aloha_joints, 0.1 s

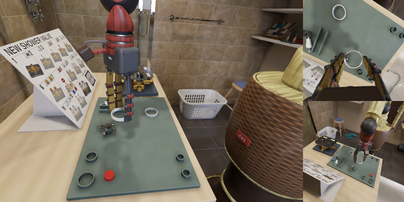R joints 7 21 34 85 1 39 146, 616 -66 119, 1 1 -100, -44 90 0, 58. Torso joints 258. Camera 631 310 372, -23 -83 -51, -97 22 8
[0.119, 0.364, 0.597, 1.489, 0.016, 0.681, 2.550, 0.44, 0.258]

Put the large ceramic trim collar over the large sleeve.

[0.198, 0.339, 0.594, 1.509, 0.000, 0.697, 2.518, 0.41, 0.258]
